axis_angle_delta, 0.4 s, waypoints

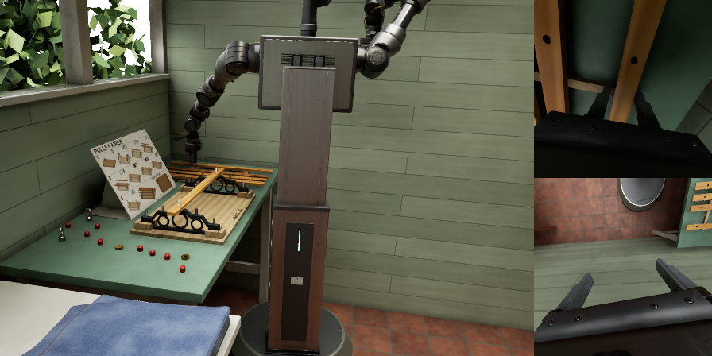R 429 -317 563, 0 0 -100, 0 100 0, 110. L 550 548 14, 0 0 -100, 99 -16 0, 43. Base. Camera -1683 90 642, 96 3 -30, 4 -100 3

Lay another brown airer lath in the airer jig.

right position: 0.0 0.0 0.0
left position: 0.0 -0.1 0.0; rotation: 0.81 -0.37 0.45 0.1; gripper: 0.0
base: 0.0 0.0 0.0
